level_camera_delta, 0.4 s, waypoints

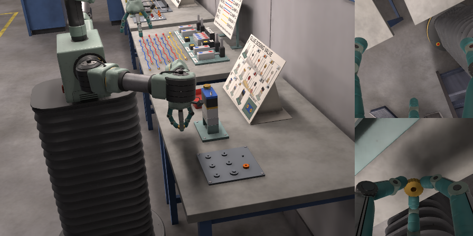R -44 811 1518, 0 100 0, -83 -1 -55, 23, tips 0 -20 145, 17 10 145, -17 10 145. L -232 540 2026, 0 100 0, 25 0 -97, 142, tips 0 82 147, 71 -41 147, -71 -41 147. Base. Camera 864, -3 45 89, 100 7 0

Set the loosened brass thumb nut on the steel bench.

R500537500500500500485t500516492i480488488m519488489 L500500500
